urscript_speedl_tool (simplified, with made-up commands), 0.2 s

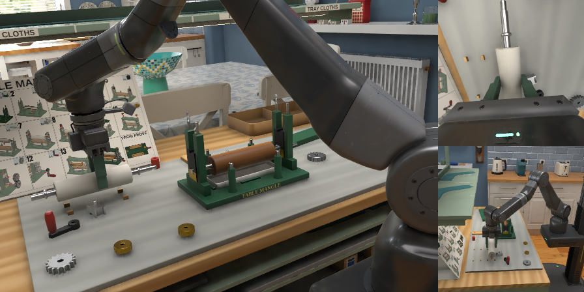R -284 336 823, 1 100 1, 49 0 -87, 43. Base. Camera 1184, -2 32 95, 100 7 0

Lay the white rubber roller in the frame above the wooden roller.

speedl(in_tool([0.008, 0.041, -0.152, 0.00, 0.00, 0.00]), a=5)
rq_move(178)
set_base([0.000, 0.000, 0.00])
